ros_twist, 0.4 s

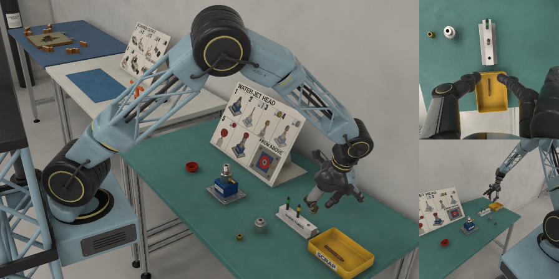R 720 -199 942, 1 26 -97, 100 -1 0, 34, tips 0 -29 176, 30 123 158, 0 28 178, -30 125 157. Camera -50 -953 1734, 40 78 -48, 89 -46 0

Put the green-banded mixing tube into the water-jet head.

twist: {linear: {x: -0.014, y: 0.190, z: 0.007}, angular: {x: -0.51, y: -0.01, z: -0.01}}
gripper: {position: 0.034}
thumb: {thumb_x: 0.000, thumb_y: 0.000, thumb_z: 0.000}
index: {index_x: 0.000, index_y: 0.000, index_z: 0.000}
middle: {middle_x: 0.000, middle_y: 0.000, middle_z: 0.000}
ring: {ring_x: 0.000, ring_y: 0.000, ring_z: 0.000}
